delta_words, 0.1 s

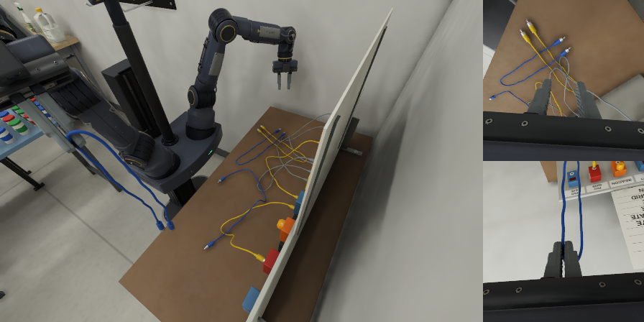R -240 187 210, 51 74 -44, 66 0 75, 3. L 176 594 990, 1 96 -29, 100 0 3, 34. Base. Camera 1652, -5 76 65, 100 6 0

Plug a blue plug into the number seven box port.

R right 0 tipaway 0 close 3 L right 0 B500500500
